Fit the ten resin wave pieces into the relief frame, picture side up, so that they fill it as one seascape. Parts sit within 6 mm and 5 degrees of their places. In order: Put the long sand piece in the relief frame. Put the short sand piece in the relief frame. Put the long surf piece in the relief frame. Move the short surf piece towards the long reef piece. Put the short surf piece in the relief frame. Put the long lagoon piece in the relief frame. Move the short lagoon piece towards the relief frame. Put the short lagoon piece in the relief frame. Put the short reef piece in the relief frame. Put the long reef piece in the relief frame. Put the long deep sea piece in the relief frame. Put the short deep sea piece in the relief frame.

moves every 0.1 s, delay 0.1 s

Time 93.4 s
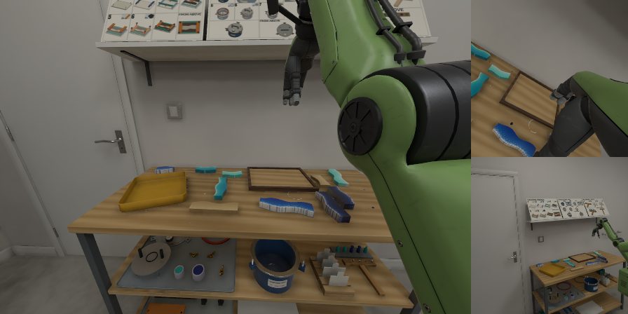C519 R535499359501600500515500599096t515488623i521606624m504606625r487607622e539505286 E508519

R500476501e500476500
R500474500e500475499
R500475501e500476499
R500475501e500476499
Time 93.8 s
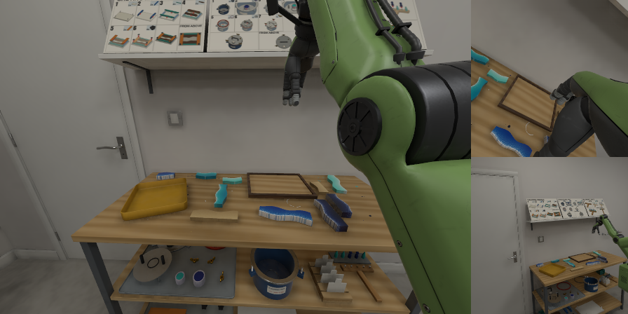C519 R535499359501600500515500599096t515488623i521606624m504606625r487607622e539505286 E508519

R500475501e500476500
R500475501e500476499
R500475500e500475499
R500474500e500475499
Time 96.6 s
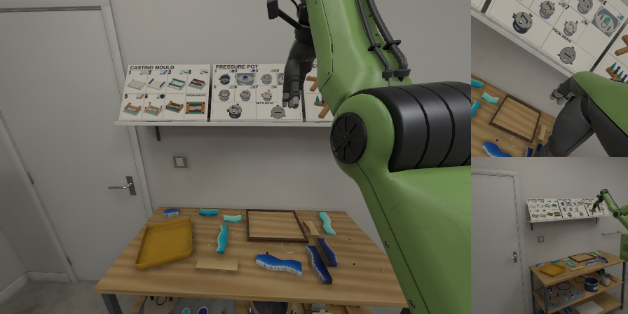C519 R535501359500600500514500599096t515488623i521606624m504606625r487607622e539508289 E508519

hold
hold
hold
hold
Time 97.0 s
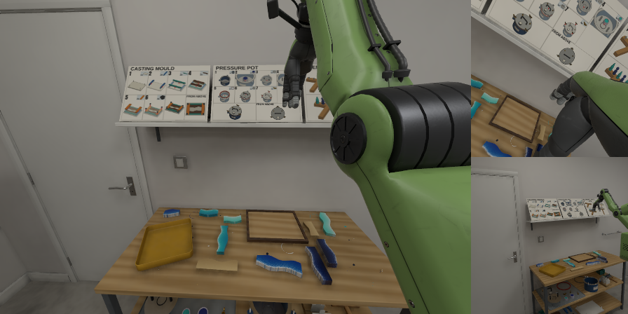C519 R535501359500600500514500599096t515488623i521606624m504606625r487607622e539509290 E508519

E500501
E496517
E490544
E484573
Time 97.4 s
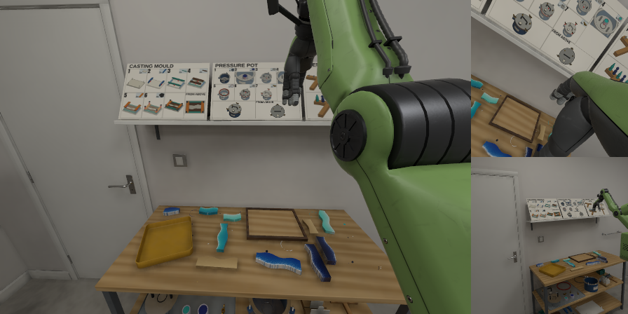C521 R534500359500600500514500599096t515488623i521606624m504606625r487607622e539508290 E508520

E480589
E482581
E488555
hold
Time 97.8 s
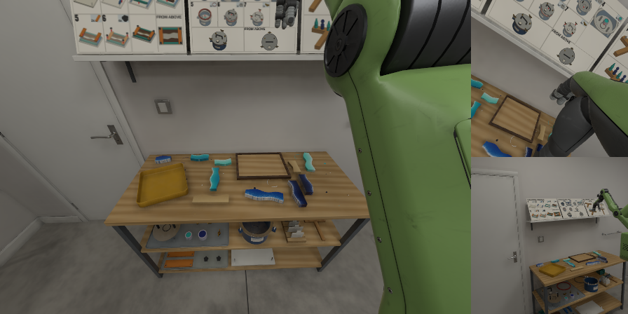C539 R525493363500600500507500600096t515488623i521606624m504606625r487607622e534500294 E504539

hold
hold
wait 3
E501503
E507521
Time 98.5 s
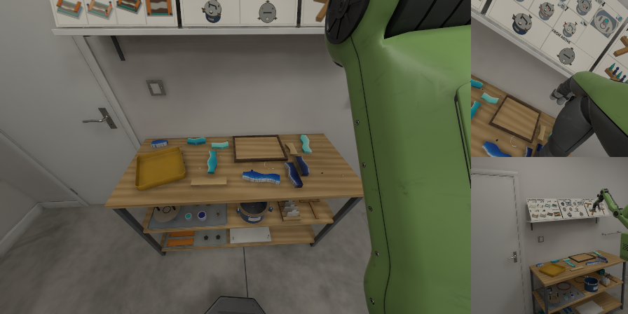C543 R523491364500600500506500600096t515488623i521606624m504606625r487607622e533499295 E503543

E517550
E526580
E531593
E528584
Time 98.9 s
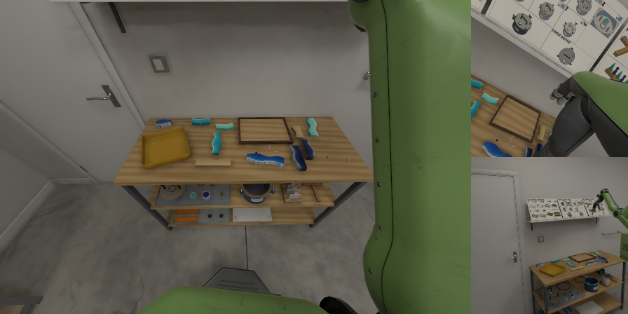C552 R530488364500600500511500599096t515488623i521606624m504606625r487607622e537496295 E506552

E519556
hold
hold
hold
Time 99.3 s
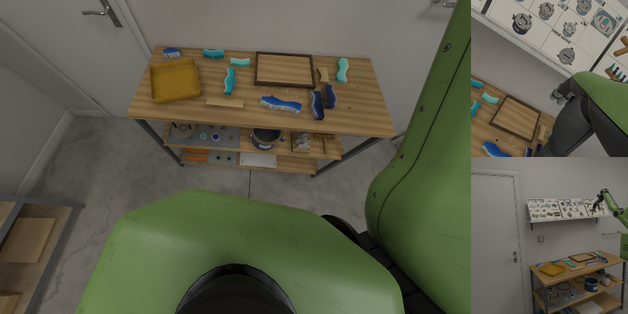C568 R543483365500600500521500598096t515488623i521606624m504606625r487607622e543491295 E511568

hold
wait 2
E498497
E488479
E472453
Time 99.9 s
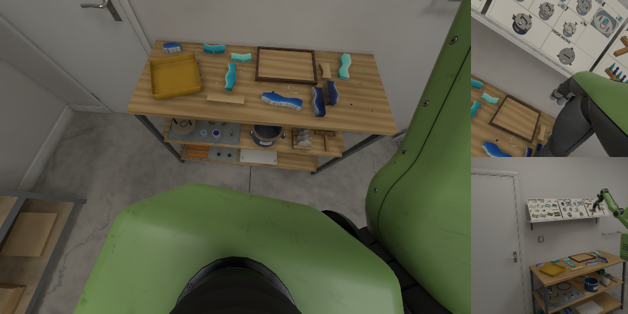C569 R543483365500600500521500598096t515488623i521606624m504606625r487607622e543491295 E511569

E459430
E456425
E466443
hold
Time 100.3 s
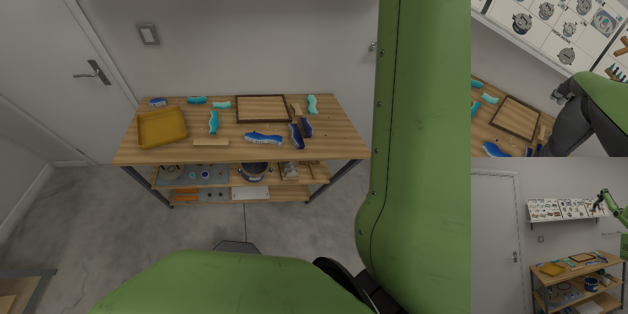C554 R523487366500600500505500600096t515488623i521606624m504606625r487607622e533495297 E503554

hold
hold
hold
hold
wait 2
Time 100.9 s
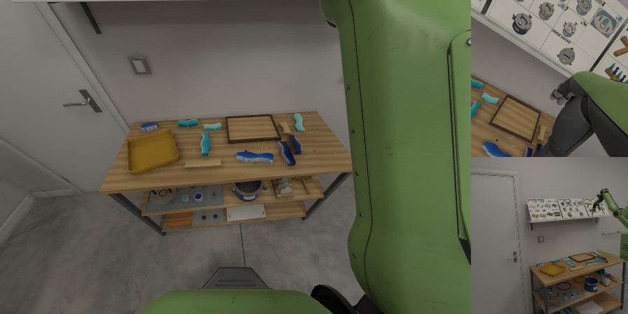C549 R516489366500600500501500600096t515488623i521606624m504606625r487607622e530497298 E500549

B500500504
B500500512
B500500523
R498500501 B500500534
R497500501 B500500544
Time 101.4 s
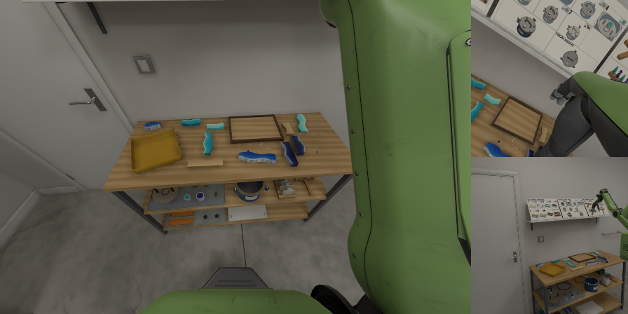C549 R516489366500600500501500600096t515488623i521606624m504606625r487607622e530497298 E500549

R497500500 B500500553
B500500560
B500500568
R499500500 B500500574
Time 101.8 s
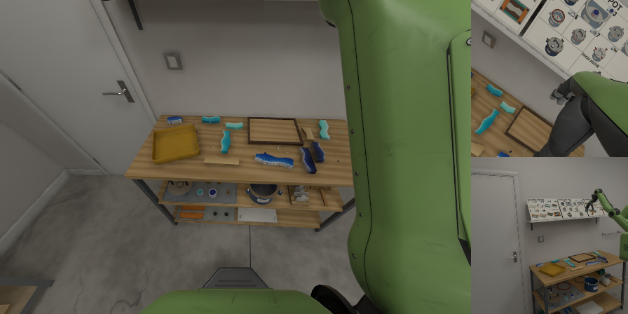C549 R516489366500600500501500600096t515488623i521606624m504606625r487607622e530497298 E500549

B500500579
B500500582
B500500585
B500500587
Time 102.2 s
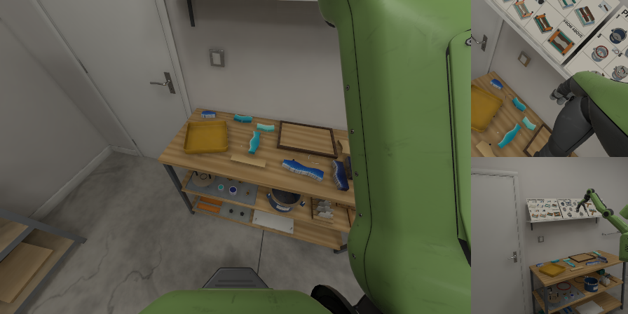C549 R516489366500600500501500600096t515488623i521606624m504606625r487607622e530497298 E500549

B500500586
B500500584
B500500581
B500500576
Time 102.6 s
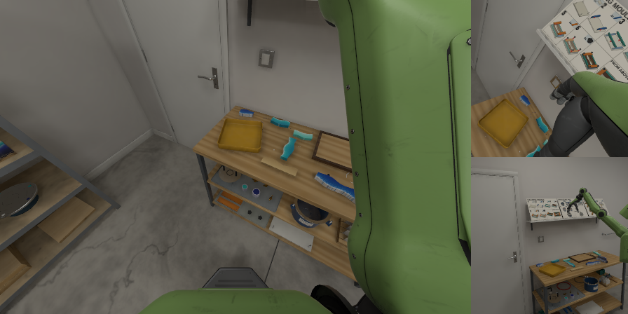C550 R516489366500600500501500600096t515488623i521606624m504606625r487607622e530497297 E500549

B500500570
B500500563
B500500556
B500500547
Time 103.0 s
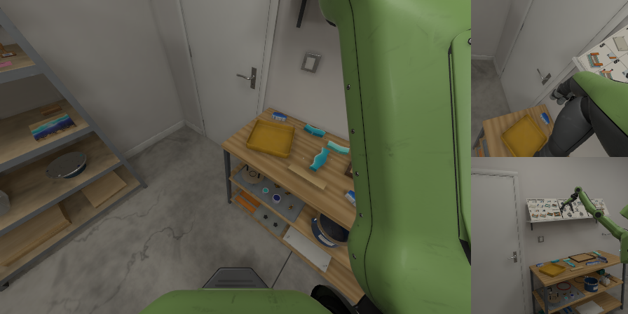C549 R516489366500600500501500600096t515488623i521606624m504606625r487607622e530496297 E500549

B500500537
R502499499 B500500526
B500500516
R503500500
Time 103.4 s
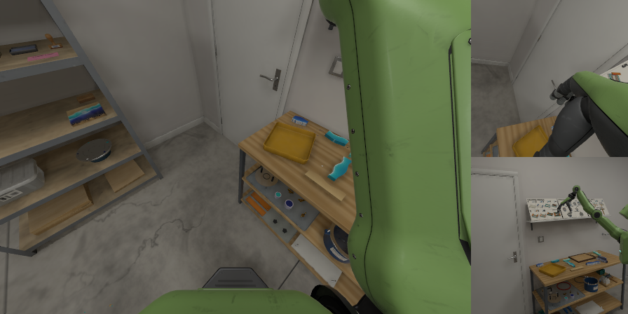C549 R516489366500600500501500600096t515488623i521606624m504606625r487607622e530496297 E500549

hold
hold
hold
hold
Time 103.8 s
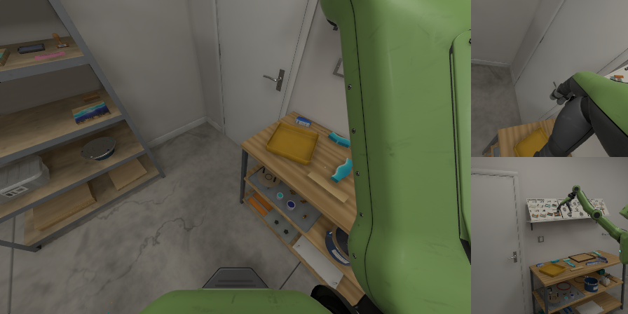C549 R516489366500600500501500600096t515488623i521606624m504606625r487607622e530497298 E500549

hold
hold
Ri501500500r500487501
Ri502500500m501500500r500460494
Ri502500500m502500500r502440468
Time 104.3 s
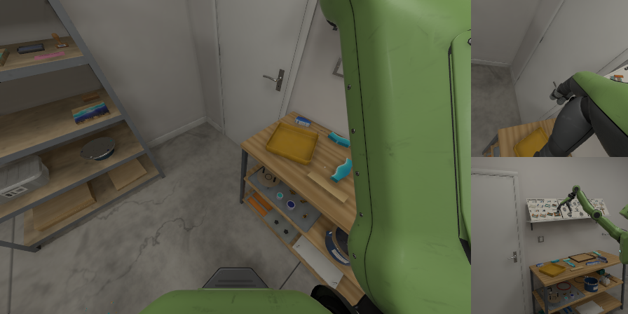C549 R516489366500600500501500600096t515488623i522605624m504606625r487597623e530497298 E500549

Rr503451451
Rr503478455
hold
hold
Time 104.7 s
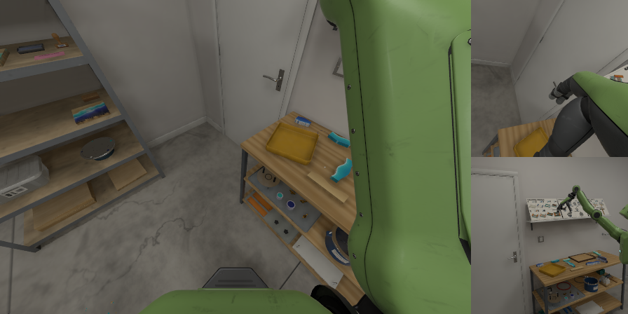C549 R516489366500600500501500600096t515488623i523606624m506606625r490540571e530497298 E500549

R504506506500501501500t500501501i500497501m500498500r500501497
R508513514499503503500t500510501i500487501m500490500
R515523523499505505500t500514501i500486501m500488500
R519530528498507506500t500513501i501489500m500488500
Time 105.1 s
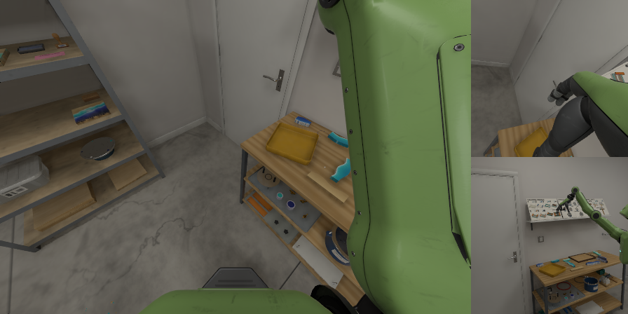C549 R518492370497600499504501600090t515493623i523596626m506599625r490541566e531498300 E500549

R521536530498507506500i501491500m500488500
R520537529498507506500i500496500m500495500
R520538526499508506500t500503498i500496500m501495500
R521538523499508505500t500501500m500497500
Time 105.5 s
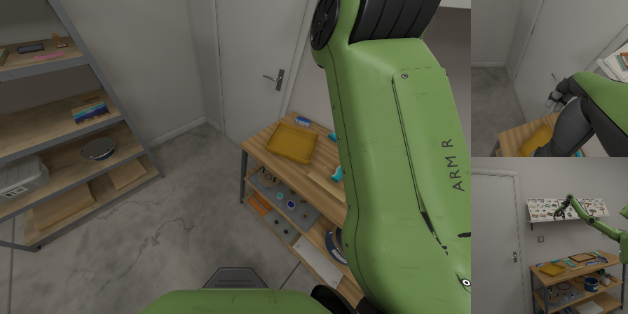C550 R526507381489599498513504599068t515504625i524586626m506588625r490541566e536509308 E500549

R523539522499508505500t500516500i499490499m500489499r500500498
R525539522498508504500t500503500i500499500m500499500r500499500
R525540519498508504500t501516499i500494500m500494499r500500499
R525540515499508504500t500496499i500505500m500504500r500500501
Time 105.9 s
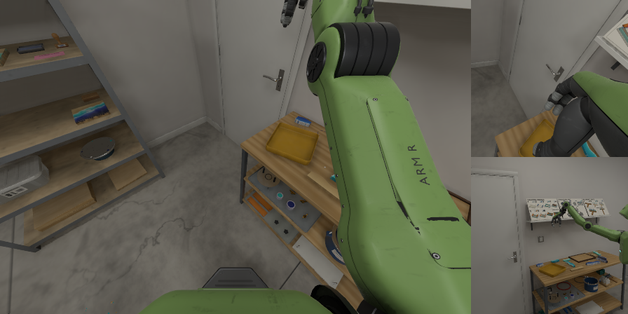C550 R536522390482598497524507597053t515513625i523581625m506582625r490540565e541523314 E500549

R523541512499508503500t500495500i500504500
R524542511499509503500
R524542509499509502500
R526542508499509502500
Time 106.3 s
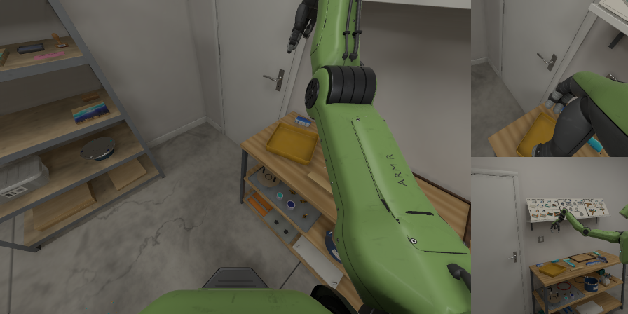C549 R545539395477597498536510593059t515510625i524584626m506584625r490540566e547537318 E500549

R525542507499508501500
R526544506498508501500
R526544503498508501500
R527543501499509501500
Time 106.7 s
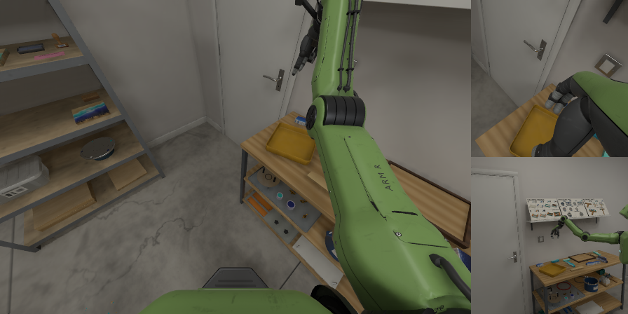C549 R555557398475597499546513588060t515510625i524584626m506584625r490540566e552551319 E500549

R526543497499509500500
R525543495499508500500
R524544494499508499500
R524543493499508499500
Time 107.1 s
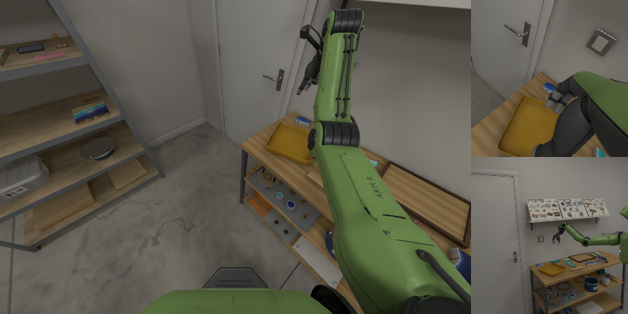C549 R566574397475597501556514581060t515510625i524584626m506584625r490540566e557566318 E500549

R523542491499508499500
R523541489499507498500
R524541488499507498500
R526541487499507497500
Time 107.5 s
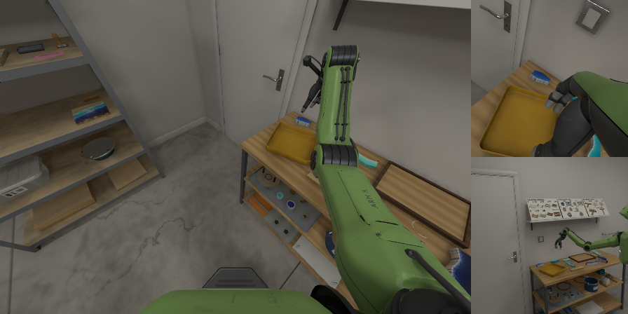C549 R575592394477597502565514575060t515510625i524584626m506584625r490540566e563580313 E500549

R525540485499507497500
R523538482500507497500
R523538477499507497500
R523538473499507496500
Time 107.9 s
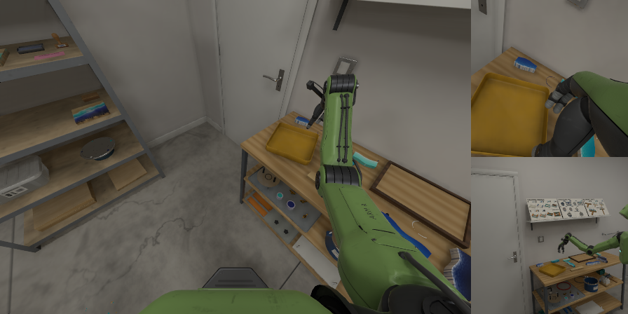C549 R585608387481598504573511568060t515510625i524584626m506584625r490540566e568593305 E500549

R523536471499506495500
R522534471499505495500
R521531471499505495500
R519530470499505495500
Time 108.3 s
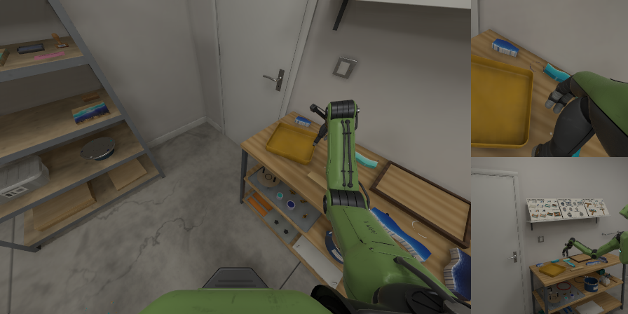C549 R595622376488599504579507561060t515510625i524584626m506584625r490540566e574605294 E500549

R517530467500504494500
R517529463500503494500
R516528461499503493500
R515526461499502493500
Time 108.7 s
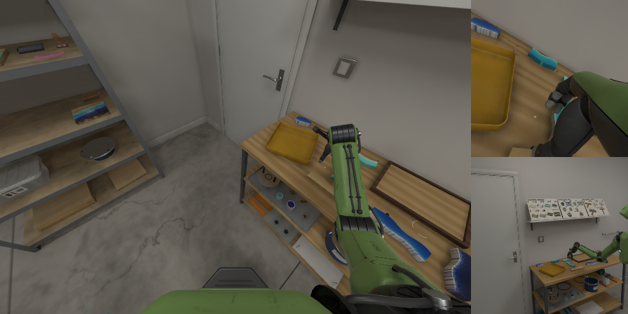C549 R602635362497600504582500557060t515510625i524584626m506584625r490540566e581615279 E500549

R512523464499501494500
R508519468499500495500
R504513476499500496500
R502509482
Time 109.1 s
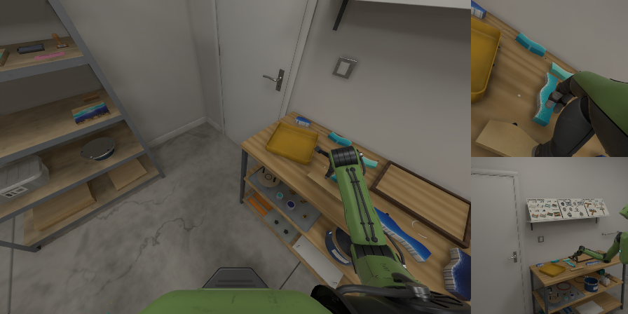C549 R607643348505600503583494556060t515510625i524584626m506584625r490540566e587620262 E500549

R501505491
hold
hold
hold
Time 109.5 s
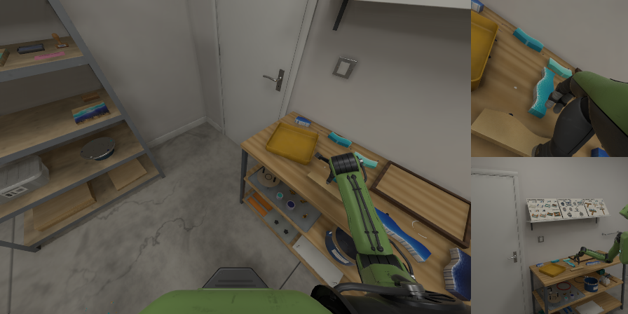C549 R607645344506600503583493556060t515510625i524584626m506584625r490540566e589620257 E500549

E498500
E481498
E452495
E418491
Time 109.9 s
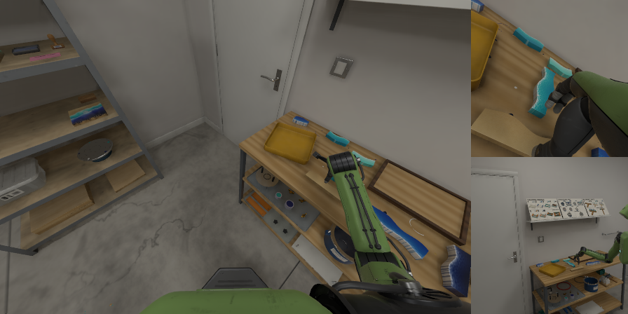C549 R604645348506600503581493558060t515510625i524584626m506584625r490540566e588620260 E498549

E394489
E389489
E405490
E438494
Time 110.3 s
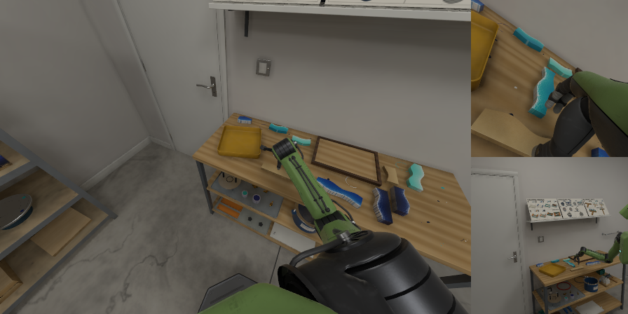C547 R548646379505600505551493586060t515510625i524584626m506584625r490540566e569621292 E475547

hold
hold
hold
hold
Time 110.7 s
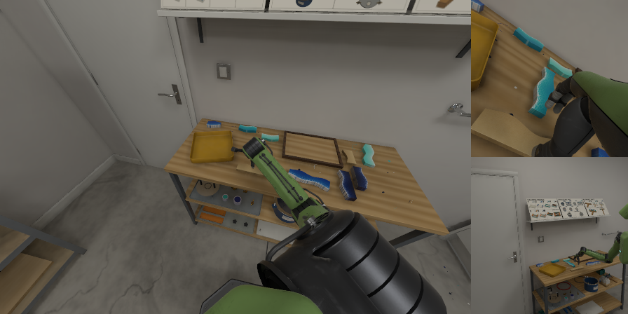C546 R524647385504600506537493593060t515510625i524584626m506584625r490540566e558621302 E466546

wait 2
R501504498
R502509497
R503515497
R503519498499500501500
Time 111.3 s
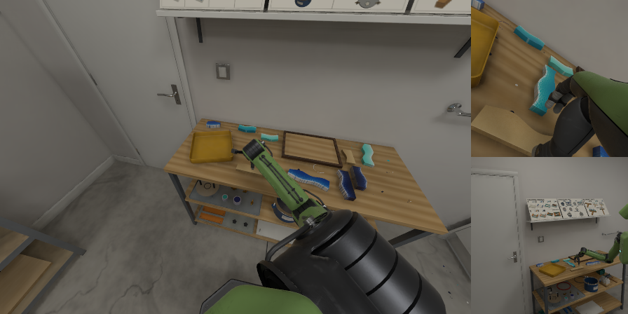C546 R525649384504600505537494593060t515510625i524584626m506584625r490540566e559622302 E466546

R503522498
R502521499498500501500
R502519500498501501500
R502517500
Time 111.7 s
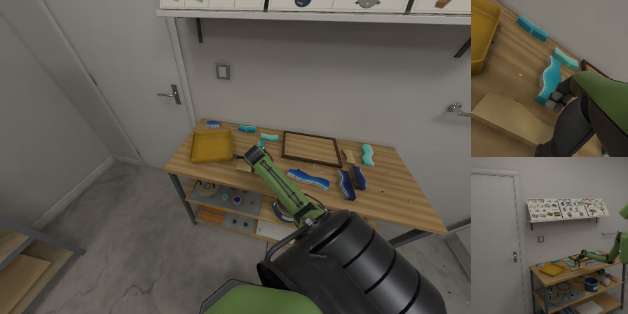C546 R526657383502600503537496593060t515510625i524584626m506584625r490540566e559623299 E466546

R501513500499500501500
R501509500
R500504500
hold
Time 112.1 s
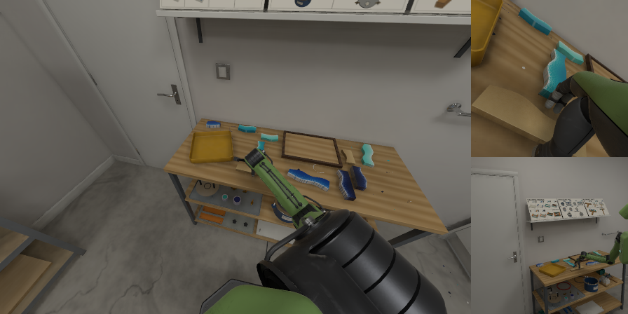C546 R526662383501600502537498593060t515510625i524584626m506584625r490540566e559624298 E466546

hold
R500500500
hold
R500501500
R500502501
R500503501
R500502501
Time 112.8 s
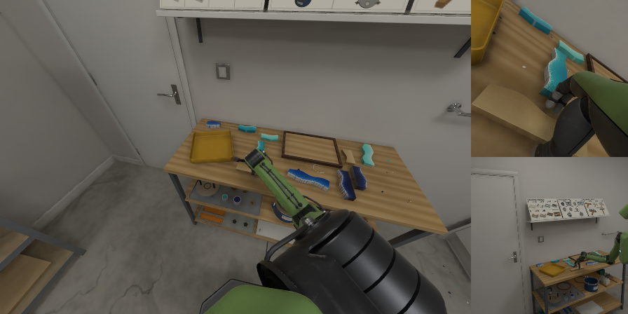C546 R526663383501600502537498593060t515510625i524584626m506584625r490540566e559624298 E466546

R500502500
R500502500
R500502500
R500502500
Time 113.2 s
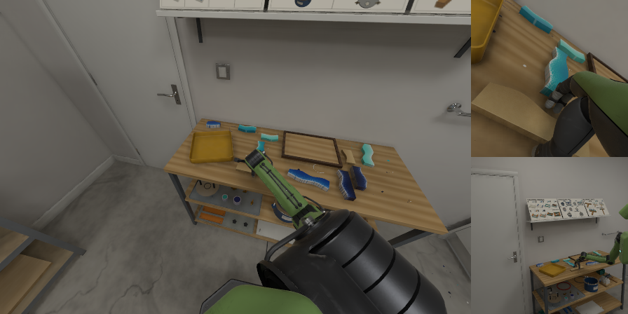C546 R526664384501600502537498593060t515510625i524584626m506584625r490540566e558624298 E466546

R500502500500500500500
hold
R500501500
R500502500
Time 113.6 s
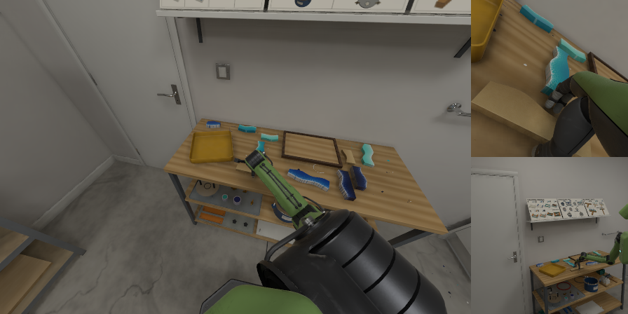C546 R526665384501600502537498593060t515510625i524584626m506584625r490540566e558624297 E466546

R500503500
R500503500
R500503500500500500500
R500500500
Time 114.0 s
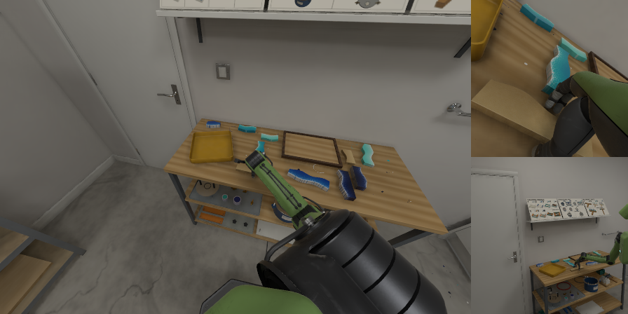C546 R526666384501600502537498593060t515509625i524584626m506584625r490540566e558625297 E466546

hold
hold
hold
hold
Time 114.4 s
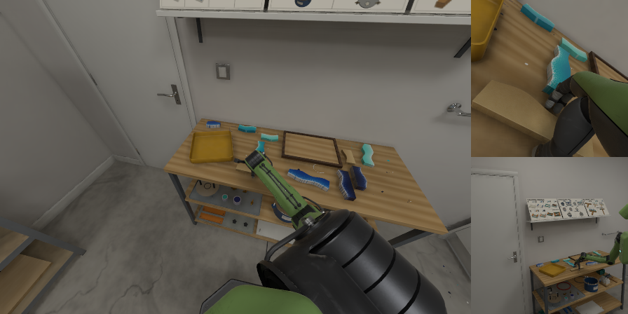C546 R526666384501600501537499593060t515509625i524584626m506584625r490540566e558625298 E466546

hold
R500499500t500502500i500499500m500499501
R500498500t500511500i500490500m500490501
Rt500512500i500489500m500488500
Rt500511500i500488500m500487500
Rt500510500i500488500m500489500
